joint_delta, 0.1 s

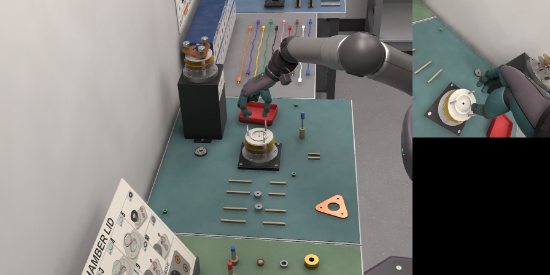R joints -38 56 -72 106 100 57 -86, 579 -52 172, 0 0 -100, 99 17 0, 33, tips 15 21 125, 23 74 127, 6 66 123, -10 41 66, -21 39 60. Torso joints 757. Base. Camera 308 1378 1180, 23 -77 -60, -97 -23 -8

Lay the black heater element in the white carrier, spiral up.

R500500500500500500500527t500470499i495527498m500477461r500500500l500500500 B500500500
